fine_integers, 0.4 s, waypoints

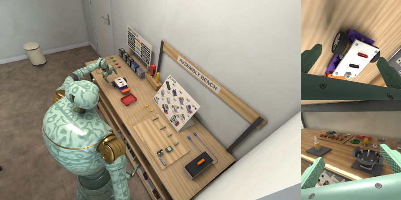R 207 -217 733, 96 26 -7, 27 -94 19, 110. L 600 460 967, 35 -15 -92, 94 7 35, 110. Base. Camera -137 -572 2033, 55 40 -74, 66 -74 9
20745,-21746,73349,-22039,-5100,-21030,11000,60012,45958,96732,19097,20036,1985,10971,0,0,0

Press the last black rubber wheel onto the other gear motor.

20752,-21771,73340,-22039,-5101,-21028,11000,61275,45541,96996,22242,17769,2754,10971,3,-9,0
